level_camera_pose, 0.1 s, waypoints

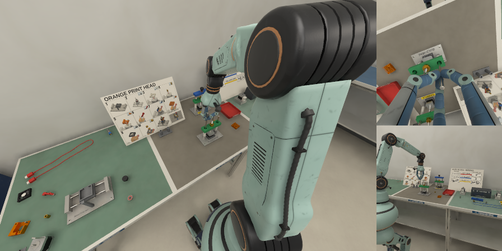R 102 458 471, -3 100 -8, -94 0 33, 2, tips 0 -6 147, 9 6 147, -9 6 146. Base. Head -31 48. Camera 652, 0 74 67, 100 0 0
R526614368497600492406500533002t500500500i500500500m500500500 B500500500 E500500

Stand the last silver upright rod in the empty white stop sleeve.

R526618368497600493406500533000t501509495i484490490m512495494 E498500
